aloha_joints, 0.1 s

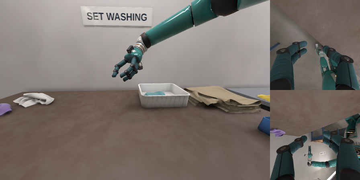R joints 92 74 -100 71 -18 74 -12, 501 -267 211, -9 77 -64, -99 -12 0, 43, tips 0 -31 146, 12 29 147, -12 30 147. L joints 116 68 -117 75 -52 73 -72, 535 327 237, 0 -14 -99, 1 -99 14, 44, tips 0 31 146, 12 -30 147, -12 -31 147. Torso joints 484. Base. Head -42 20. Camera 177 -62 282, 70 -63 -34, -67 -74 0
[2.027, 1.192, -2.036, 1.314, -0.901, 1.275, -1.253, 0.35, 0.000, 0.031, 0.146, 0.012, -0.030, 0.147, -0.012, -0.031, 0.147, 1.604, 1.285, -1.740, 1.239, -0.315, 1.299, -0.202, 0.34, 0.000, -0.031, 0.146, 0.012, 0.029, 0.147, -0.012, 0.030, 0.147, 0.484, 0.000, 0.000, 0.000, -0.733, 0.349]

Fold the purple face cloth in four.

[2.025, 1.193, -2.035, 1.312, -0.900, 1.275, -1.255, 0.35, 0.000, 0.030, 0.146, 0.012, -0.029, 0.147, -0.012, -0.030, 0.147, 1.605, 1.285, -1.740, 1.240, -0.316, 1.298, -0.201, 0.35, 0.000, -0.031, 0.146, 0.012, 0.029, 0.147, -0.012, 0.029, 0.147, 0.484, 0.001, 0.003, -0.004, -0.730, 0.350]
